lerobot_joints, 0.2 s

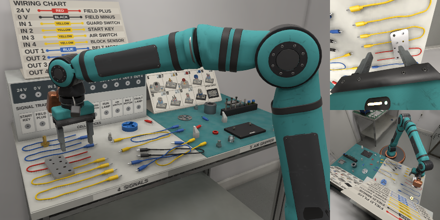R joints -61 11 92 0 77 36, 402 619 85, 0 -1 -100, -43 90 -1, 73. Base. Camera -397 497 485, 92 -17 -35, -17 -98 2
{"j1.pos": -61.3, "j2.pos": 11.3, "j3.pos": 92.0, "j4.pos": -0.4, "j5.pos": 76.9, "j6.pos": 35.8, "grip.pos": 66, "forward.pos": 0.0, "left.pos": 0.0, "turn_left.pos": 0.0}

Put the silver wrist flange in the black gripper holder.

{"j1.pos": -63.8, "j2.pos": 16.1, "j3.pos": 87.9, "j4.pos": 0.2, "j5.pos": 76.0, "j6.pos": 36.6, "grip.pos": 66, "forward.pos": 0.0, "left.pos": -0.1, "turn_left.pos": 0.0}
